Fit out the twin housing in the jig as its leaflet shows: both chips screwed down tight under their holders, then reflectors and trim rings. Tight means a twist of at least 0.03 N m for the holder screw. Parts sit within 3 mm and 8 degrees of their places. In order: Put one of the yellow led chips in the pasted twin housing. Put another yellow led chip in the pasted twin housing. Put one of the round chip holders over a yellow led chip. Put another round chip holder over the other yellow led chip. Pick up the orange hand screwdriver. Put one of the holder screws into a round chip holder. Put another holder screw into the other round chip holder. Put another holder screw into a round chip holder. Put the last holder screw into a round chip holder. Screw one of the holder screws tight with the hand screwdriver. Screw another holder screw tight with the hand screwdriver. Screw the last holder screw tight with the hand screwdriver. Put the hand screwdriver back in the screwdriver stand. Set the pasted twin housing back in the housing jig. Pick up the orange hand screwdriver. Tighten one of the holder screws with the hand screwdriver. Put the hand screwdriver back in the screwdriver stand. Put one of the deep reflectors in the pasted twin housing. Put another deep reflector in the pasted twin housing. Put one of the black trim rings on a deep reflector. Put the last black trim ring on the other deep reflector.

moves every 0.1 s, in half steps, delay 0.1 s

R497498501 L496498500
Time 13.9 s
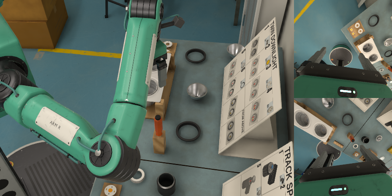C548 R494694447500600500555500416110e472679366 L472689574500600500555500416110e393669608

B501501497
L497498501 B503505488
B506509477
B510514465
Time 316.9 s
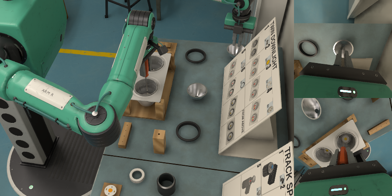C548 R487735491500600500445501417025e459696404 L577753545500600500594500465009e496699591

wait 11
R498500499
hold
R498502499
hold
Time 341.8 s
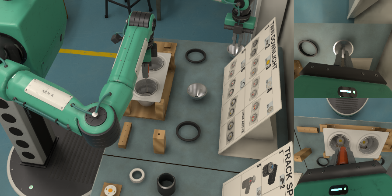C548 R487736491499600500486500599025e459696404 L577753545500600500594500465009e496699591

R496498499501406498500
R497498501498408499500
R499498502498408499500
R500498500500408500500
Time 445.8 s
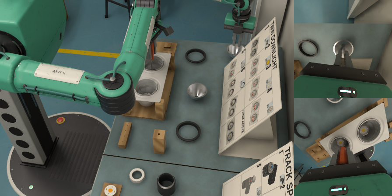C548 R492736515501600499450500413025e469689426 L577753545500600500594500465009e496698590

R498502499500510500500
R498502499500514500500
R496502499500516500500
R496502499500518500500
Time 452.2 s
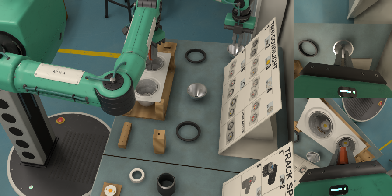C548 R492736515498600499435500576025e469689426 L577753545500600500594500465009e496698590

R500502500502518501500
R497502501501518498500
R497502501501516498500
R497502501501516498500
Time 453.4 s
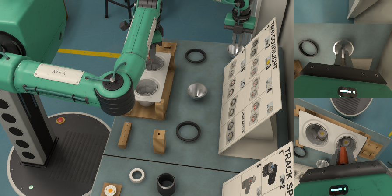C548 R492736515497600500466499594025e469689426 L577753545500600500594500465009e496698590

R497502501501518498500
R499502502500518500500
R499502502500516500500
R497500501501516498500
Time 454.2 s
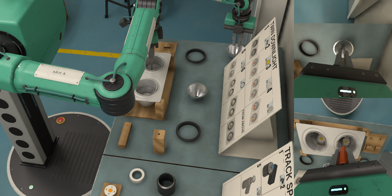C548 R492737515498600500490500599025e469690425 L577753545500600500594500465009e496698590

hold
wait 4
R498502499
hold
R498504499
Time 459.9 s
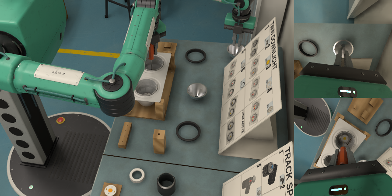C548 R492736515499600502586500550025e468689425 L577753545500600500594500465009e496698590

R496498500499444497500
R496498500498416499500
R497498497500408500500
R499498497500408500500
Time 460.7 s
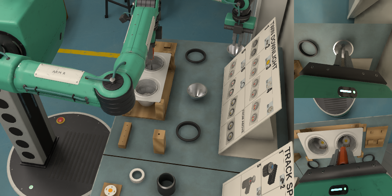C548 R491736515499600500501500600025e469689425 L578753545500600500594500465009e496698590

R497498497501406498500
R497498497501408498500
R499498497500408500500
R498498499500408500500
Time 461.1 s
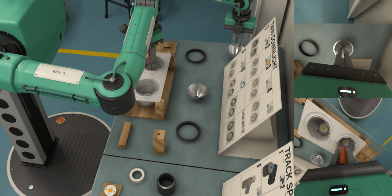C548 R491736515499600499438500578025e469689425 L578753545500600500594500465009e496698590

R498498499500408500500
R498498499500408500500
R498498499500406500500
R496498499501406498500
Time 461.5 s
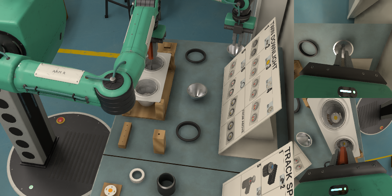C548 R492736515500600499402500522025e469689426 L578753545500600500594500465009e496698590

R496498499501406498500
R497498501498406499500
R497498501498408499500
R498498499500408500500
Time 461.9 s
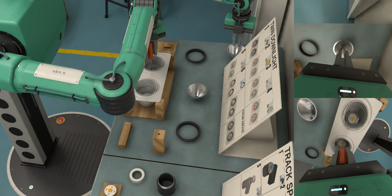C548 R491736515501600499411501454025e469689426 L577753545500600500594500465009e496698590

R499498497500408500500
R499498497500408500500
R498498499500406500500
R497498501498408499500
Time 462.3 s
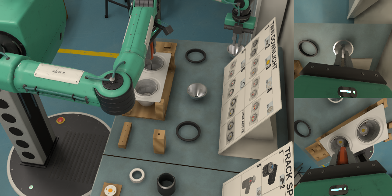C548 R492736515502600500459501409025e469689425 L578753545500600500594500465009e496698590

R497498501498406499500
R498498499500406500500
R496498499500408500500
R499498497500428500500
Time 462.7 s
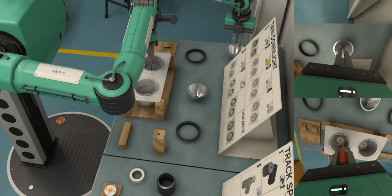C548 R492736515502600501526500403025e469689425 L577753545500600500594500465009e496698590

R498498499500464500500
R498498499500490500500
hold
hold
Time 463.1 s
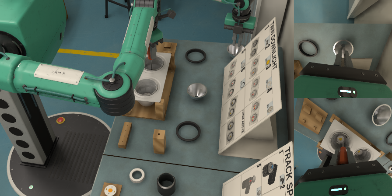C548 R492736515501600501556500417025e469689425 L578753545500600500594500465009e496698590

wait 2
R498502499
R498504499
R496504499
R496502499
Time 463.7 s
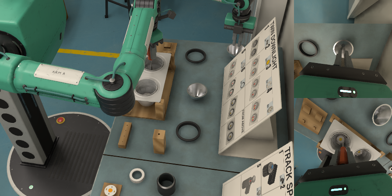C548 R492736515501600501556500417025e469689425 L578753545500600500594500465009e496698590

R499504497
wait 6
R498498499
hold
hold
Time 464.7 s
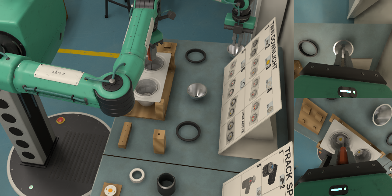C548 R492737515501600501556500417025e468689425 L577753545500600500594500465009e496698590

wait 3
R498500499
R498502499
R498504499
R498504499500504500500
R498504499500510500500
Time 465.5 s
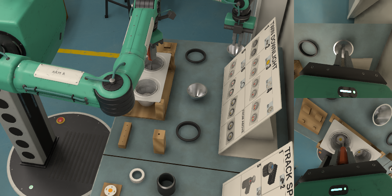C548 R492737515501600501556500417025e469689425 L577753545500600500594500465009e496698590

R498502499500514500500
R499502497502516501500
R499502497502518501500
R496502499501518498500
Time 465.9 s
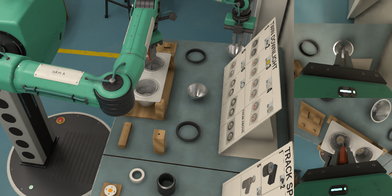C548 R492737515501600501547501412025e469689425 L577753545500600500594500465009e496698590

R496502500499516497500
R498502499500516500500
R498502499500516500500
R498502499500518500500
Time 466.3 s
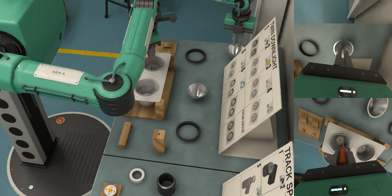C548 R492737515501600501536500407025e469689425 L577753545500600500594500465009e496698590

R498502499500518500500
R499502497502516501500
R498502499500516500500
R498502499500516500500
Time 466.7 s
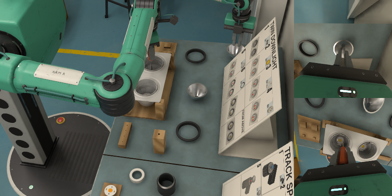C548 R492737515501600501524501403025e469689425 L577753545500600500594500465009e496698590

R498502499500516500500
R498502499500518500500
R496502499501518498500
R496502499501518498500
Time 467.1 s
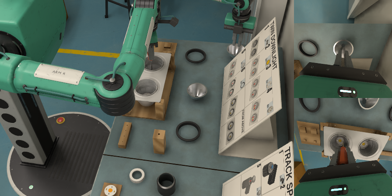C548 R492737515501600500512500401025e469689425 L577753545500600500594500465009e496698590

R499502497502516501500
R499502497502516501500
R498502499500516500500
R498502499500518500500
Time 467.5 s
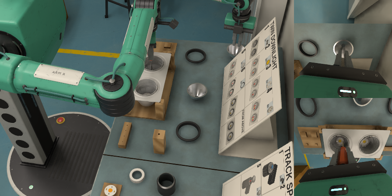C548 R492737515502600501500501400025e469690425 L577753545500600500594500465009e496698590

R498502499500518500500
R498502499500518500500
R498502499500516500500
R498502499500516500500
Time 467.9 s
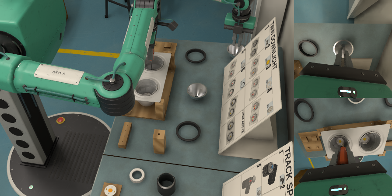C548 R492737515501600500487500401025e469689425 L577753545500600500594500465009e496698590

R498502499500516500500
R498502499500518500500
R496500499501518498500
R496502499501516498500
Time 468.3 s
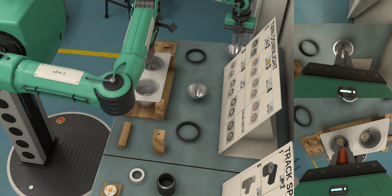C548 R492737515501600500475500403025e469690426 L577753545500600500594500465009e496698590

R498502499500516500500
R498502499500516500500
R498498499500494500500
hold
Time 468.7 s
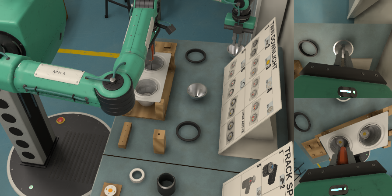C548 R492737515502600499465500406025e469689426 L577753545500600500594500465009e496698590

hold
hold
hold
R498500499
R498502499
hold
R498504499
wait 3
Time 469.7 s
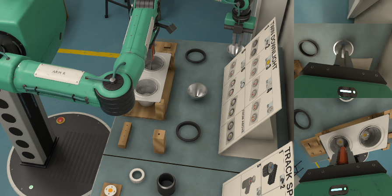C548 R492737515502600500471500404025e469689426 L577753545500600500594500465009e496698590

hold
hold
R499502497
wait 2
R498504499
hold
R498506499
hold
R496506499501514498500
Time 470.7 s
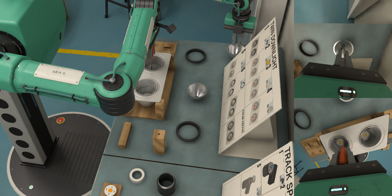C548 R492737515501600500471500404025e469690425 L577753545500600500594500465009e496698590

R496506499501538498500
R498508499500554500500
R498506499500560500500
R498506499500562500500
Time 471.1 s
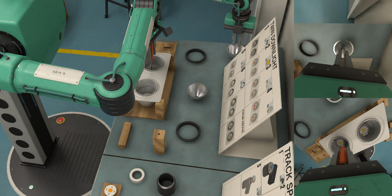C548 R492737515502600499445500416025e469690426 L577753545500600500594500465009e496698590

R498506499500562500500
R498506499500562500500
R496506499501562498500
R497506497503562499500
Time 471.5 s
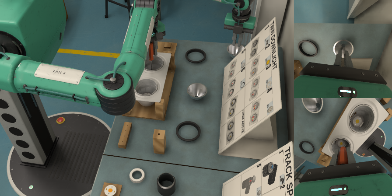C548 R492737515501600498414500449025e469690426 L577753545500600500594500465009e496698590

R499508497502562501500
R496506499500562500500
R496506499500564500500
R496506499500562500500
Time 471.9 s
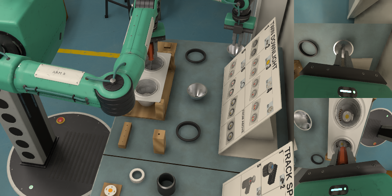C548 R491737515501600499400501491025e469690426 L577753545500600500594500465009e496698590

R496508499500562500500
R496508499500562500500
R500506500499562502500
R499506497501562503500
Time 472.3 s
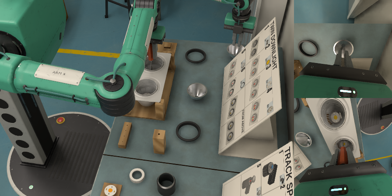C548 R491737515501600499407501536025e469691426 L577753545500600500594500465009e496698590

R498506499500562500500
R498508499500562500500
R498506499500562500500
R498506499500562500500
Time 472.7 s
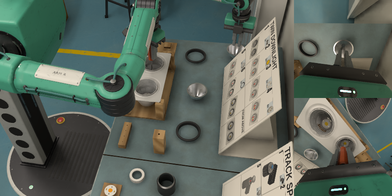C548 R492737515499600499431500573025e469691426 L577753545500600500594500465009e496698590

R498506499500562500500
R498508499500562500500
R498506499500562500500
R498506499500562500500
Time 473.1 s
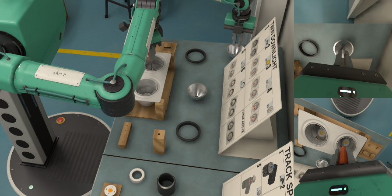C548 R491737515499600500469500595025e469691426 L577753545500600500594500465009e496698590

R498506499500562500500
R496506499501562498500
R496506499501562498500
R498506499500562500500
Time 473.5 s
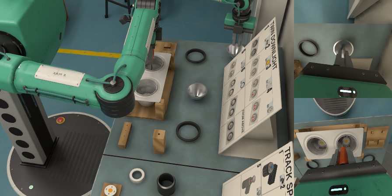C548 R491737515499600500514500599025e469692426 L577753545500600500594500465009e496698590

R498508499500564500500
R498506499500564500500
R499506497502562501500
R499506497502562501500
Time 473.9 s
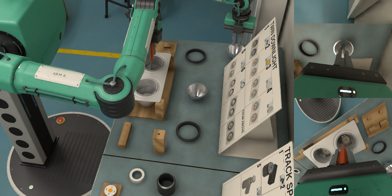C548 R491737515500600501556499583025e469692425 L577753545500600500594500465009e496698590

R498508499500562500500
R498506499500560500500
R498506499500562500500
R496502499500548500500
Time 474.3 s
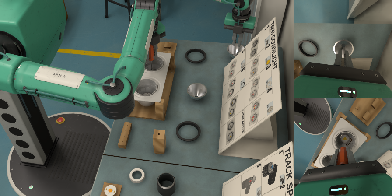C548 R491737515500600502586499551025e468693425 L577753545500600500594500465009e496698590

R496496499500518500500
R496496499500498500500
R496496500498492499500
R496496500498492499500
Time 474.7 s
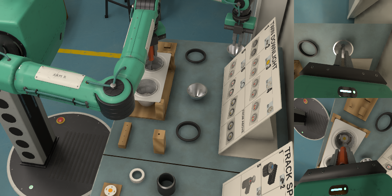C548 R491737515500600502592499540025e468693424 L578753545500600500594500465009e496698590

R498494499
R498492499
hold
R498494499
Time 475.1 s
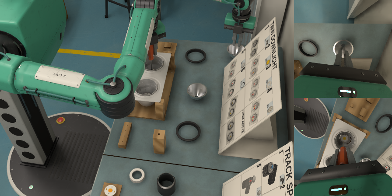C548 R491736515500600501591499542025e469692425 L578753545500600500594500465009e496698590

hold
hold
hold
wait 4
R496498499500482500500
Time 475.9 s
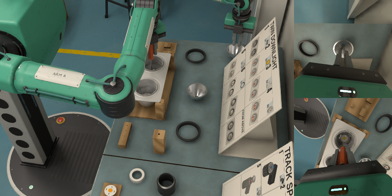C548 R491736515500600501591499542025e469692425 L577753545500600500594500465009e496698590

R496498499500450500500
R499498497500426500500
R499498497500418500500
R498498499500418500500
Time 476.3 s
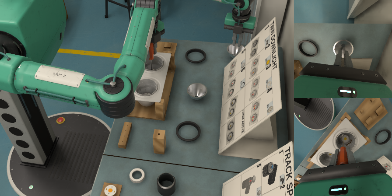C548 R491736515499600501568500574025e469692425 L577753545500600500594500465009e496698590

R498498499500418500500
R498498499500416500500
R498498499500416500500
R496498499501418498500
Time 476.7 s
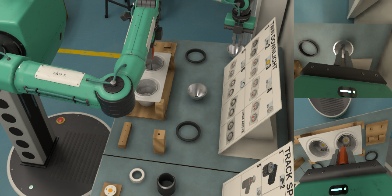C548 R491736515498600500514500599025e469691426 L577753545500600500594500465009e496698590

R497498497501418498500
R498498499498418499500
R497498501498418499500
R498498499500416500500
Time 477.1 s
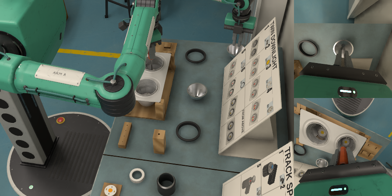C548 R491736515499600499455500589025e469691426 L577753545500600500594500465009e496698590

R498498499500416500500
R498498499500418500500
R498498499500418500500
R498498499500416500500
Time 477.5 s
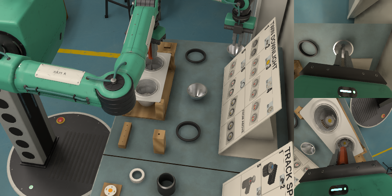C548 R491736515500600499412500547025e469690426 L578753545500600500594500465009e496698590

R499498497500418500500
R496498499500418500500
R498498499500418500500
R498498499500418500500
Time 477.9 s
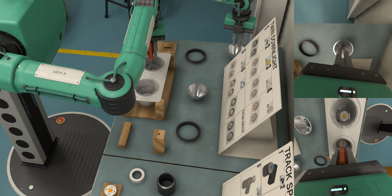C548 R491736515500600498401500488025e469690426 L578753545500600500594500465009e496698590

R499498497500418500500
R499498497500418500500
R498498499500416500500
R498498499500418500500
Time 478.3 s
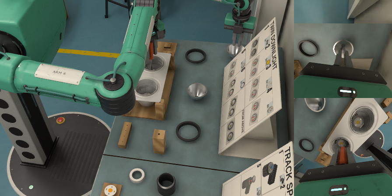C548 R492736515501600499425500434025e469690426 L577753545500600500594500465009e496698590

R496498499501418498500
R496498499501418498500
R498498499500418500500
R498498499500436500500
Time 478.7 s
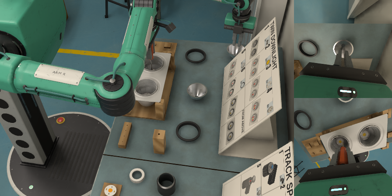C548 R492736515502600500476501403025e469690425 L577753545500600500594500465009e496698590

R498498499500468500500
hold
hold
hold
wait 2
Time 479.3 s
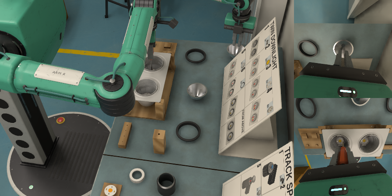C548 R492736515502600500498500400025e469690425 L577753545500600500594500465009e496698590

R496500499
R496502499
R498504499
R498504499500498500500
R498504499
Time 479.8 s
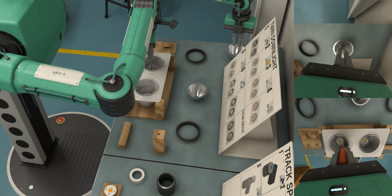C548 R492737515502600500498500400025e469690425 L577753545500600500594500465009e496698590

R496504499
hold
hold
hold
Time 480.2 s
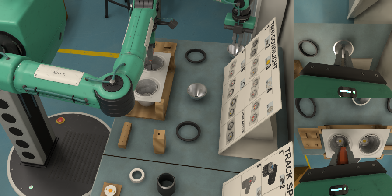C548 R492737515502600500499500400025e469690425 L577753545500600500594500465009e496698590

hold
hold
R498498499
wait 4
R498500499
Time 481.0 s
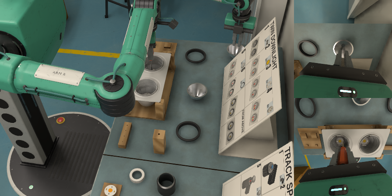C548 R492737515502600500499500400025e469690425 L577753545500600500594500465009e496698590

hold
R498502499
hold
R496502499501504498500
R496502499501510498500
R498502499500514500500
R498502499500516500500
